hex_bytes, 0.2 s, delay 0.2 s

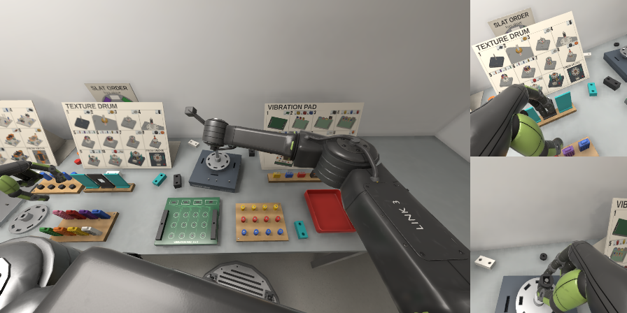R -75 438 461, -36 90 24, 54 -1 84, 9, tips 15 29 124, 16 61 125, 7 45 63, -10 43 56, -22 42 51. L -533 403 233, 38 93 0, 1 0 -100, 44, tips 15 -17 124, 24 -76 125, 6 -76 125, -10 -40 66, -21 -39 60. Base. Camera 608, 0 75 66, 100 0 0

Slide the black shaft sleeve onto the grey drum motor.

7B78038AF800800800FFF8008008008008008008008008008008008008008008008008008008008008008A3800800800800800800800800800800800800800800800800800800
